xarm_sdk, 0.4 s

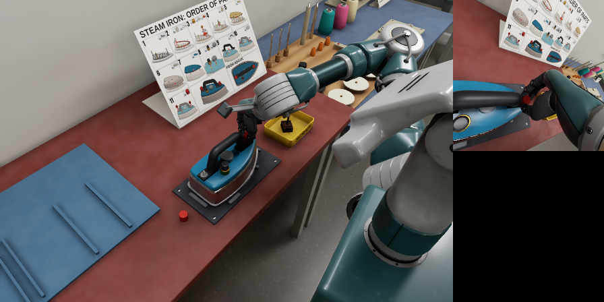R 419 -248 103, 0 0 -100, 77 -64 0, 11, tips 14 30 124, 24 56 126, 6 57 125, -10 41 58, -21 40 52. Base. Camera 113 308 707, 38 -57 -72, -83 -56 0
arm.set_servo_cartesian([418.7, -247.9, 102.9, -180.0, 0.2, 50.4])
arm.set_gripper_position(98)
arm.move_thumb(14.1, 30.4, 124.1)
arm.move_index(24.3, 56.2, 126.2)
arm.move_middle(6.0, 56.7, 124.5)
arm.move_ring(-9.6, 41.1, 57.6)
arm.move_little(-21.2, 40.1, 52.4)
base.move(0.0, 0.0, 0.0)

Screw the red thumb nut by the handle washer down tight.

arm.set_servo_cartesian([418.0, -248.2, 103.4, -179.9, 0.4, 33.8])
arm.set_gripper_position(0)
arm.move_thumb(18.4, 52.0, 116.0)
arm.move_index(21.3, 43.2, 120.5)
arm.move_middle(6.1, 48.9, 120.7)
arm.move_ring(-10.0, 43.0, 55.9)
arm.move_little(-21.3, 41.4, 51.1)
